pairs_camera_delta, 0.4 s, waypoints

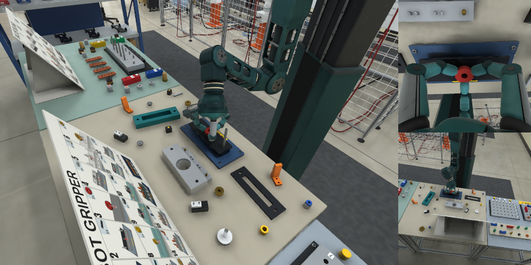R 36 2 745, -4 73 68, -6 -69 73, 29, tips 0 -23 135, 20 11 136, -20 11 135. Base. Camera 551, 4 -73 -68

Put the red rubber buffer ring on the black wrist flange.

position x=+0 y=+6 z=+5 rotation rx=-0.1 ry=+0.0 rz=+0.0 grip=-15 thumb thumb_x=+0 thumb_y=+5 thumb_z=-3 index index_x=-7 index_y=-3 index_z=-3 middle middle_x=+7 middle_y=-3 middle_z=-3 | base forward=+0 left=+0 turn_left=+0.0
